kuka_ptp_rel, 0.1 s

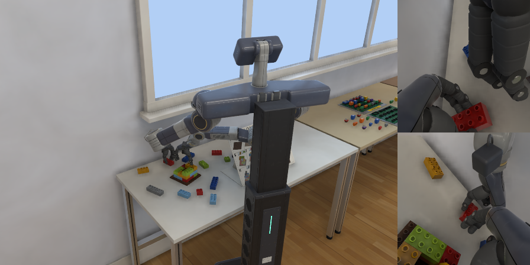R joints -32 43 -40 51 9 -56 32, 465 229 858, -2 -2 -100, 80 59 -3, 87, tips 12 -7 123, 24 95 126, 7 95 126, -10 40 66, -21 39 59. L joints 43 57 -89 36 109 -48 -77, 584 294 802, 0 -1 -100, -63 78 0, 26, tips 15 -25 124, 24 -65 125, 7 -67 125, -10 -42 56, -22 -42 51. Torso joints 675. Base. Camera -1215 609 1917, 86 -24 -46, -28 -96 -1

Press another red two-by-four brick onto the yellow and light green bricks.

R: PTP_REL {A1 -0.08, A2 0.04, A3 0.01, A4 -0.31, A5 0.02, A6 0.23, A7 0.01}
R: GRIP(72.0)
R: SET_thumb({thumb_x 0.1, thumb_y 1.0, thumb_z 0.0})
L: PTP_REL {A1 -0.09, A2 0.00, A3 0.06, A4 -0.16, A5 0.06, A6 -0.05, A7 -0.09}
L: GRIP(11.4)
